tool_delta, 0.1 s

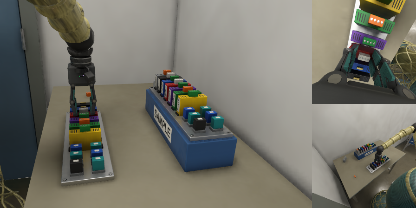R -224 344 810, 0 100 0, -96 0 -27, 42. Base. Camera 435, 2 37 93, 100 -5 0

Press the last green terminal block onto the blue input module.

R499500499500500500500 B500500500
